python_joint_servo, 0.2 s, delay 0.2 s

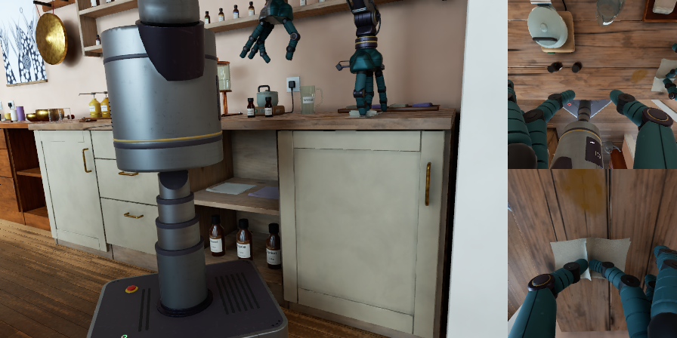R joints -16 71 0 69 -26 50 -5, 780 75 928, -1 -1 -100, 76 64 -2, 0, tips 0 -24 230, 37 141 224, 0 4 232, -37 140 224. L joints -40 23 -65 119 3 42 111, 522 380 1179, 0 0 -100, 70 -71 0, 80, tips 0 55 232, 37 -164 206, 0 -53 235, -37 -164 207. Torso joints 241. Camera -14 -1203 992, 24 95 -20, 97 -25 -5
right.servo_j([-0.288, 1.231, -0.003, 1.211, -0.448, 0.867, -0.090])
right.gripper.move(0.000)
right.move_thumb(0.000, -0.024, 0.230)
right.move_index(0.037, 0.141, 0.224)
right.move_middle(0.000, 0.004, 0.232)
right.move_ring(-0.037, 0.140, 0.224)
left.servo_j([-0.701, 0.402, -1.127, 2.085, 0.054, 0.740, 1.946])
left.gripper.move(0.080)
left.move_thumb(0.000, 0.055, 0.232)
left.move_index(0.037, -0.164, 0.206)
left.move_middle(0.000, -0.053, 0.235)
left.move_ring(-0.037, -0.164, 0.207)
torso.move(0.241)

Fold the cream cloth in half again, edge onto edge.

right.servo_j([-0.288, 1.212, 0.000, 1.229, -0.446, 0.862, -0.091])
right.move_thumb(0.000, -0.014, 0.227)
right.move_index(0.037, 0.146, 0.221)
right.move_middle(0.000, -0.004, 0.225)
right.move_ring(-0.037, 0.146, 0.221)
left.servo_j([-0.702, 0.401, -1.128, 2.086, 0.053, 0.740, 1.947])
left.move_thumb(0.000, 0.056, 0.232)
